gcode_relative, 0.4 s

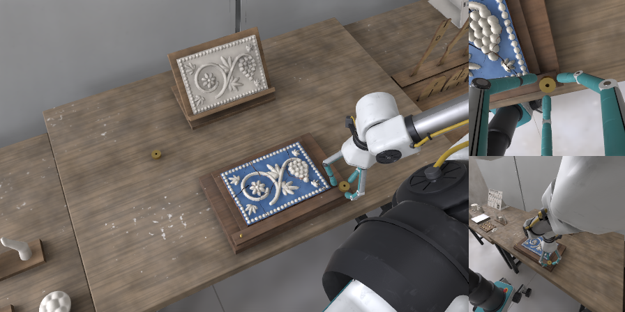R 231 -467 68, 0 0 -100, -88 -48 0, 38, tips 0 -25 199, 22 13 200, -22 13 199. Base. Camera 51 97 997, 40 -37 -84, -68 -73 0

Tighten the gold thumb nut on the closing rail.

G91 G1 X-0.3 Y-0.3 Z-2.5 A0.1 B0.2 C4.5 S35.9
M100 (index) 1.0 0.0 0.0
